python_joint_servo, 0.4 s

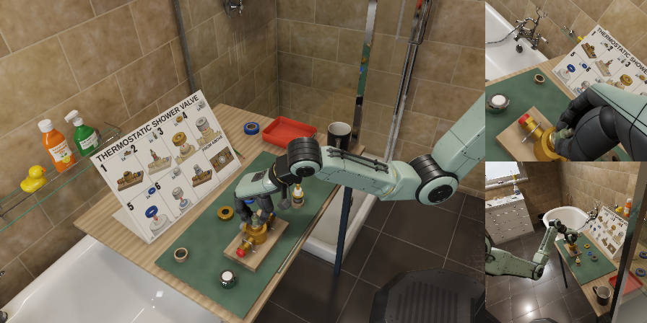R joints -32 24 95 -19 -87 27, 640 292 934, 0 -1 -100, 100 0 0, 12, tips 20 39 148, 31 69 150, 8 70 150, -14 50 70. Torso joints 669. Camera 342 872 1691, 36 -67 -65, -91 -41 -9
arm.servo_j([-0.560, 0.421, 1.666, -0.332, -1.524, 0.478])
arm.gripper.move(0.012)
arm.move_thumb(0.020, 0.039, 0.148)
arm.move_index(0.031, 0.069, 0.150)
arm.move_middle(0.008, 0.070, 0.150)
arm.move_ring(-0.014, 0.050, 0.070)
torso.move(0.669)

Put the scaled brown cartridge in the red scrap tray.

arm.servo_j([-0.560, 0.423, 1.673, -0.331, -1.533, 0.476])
arm.gripper.move(0.000)
arm.move_thumb(0.022, 0.065, 0.139)
arm.move_index(0.029, 0.058, 0.146)
arm.move_middle(0.007, 0.056, 0.144)
arm.move_ring(-0.014, 0.051, 0.067)
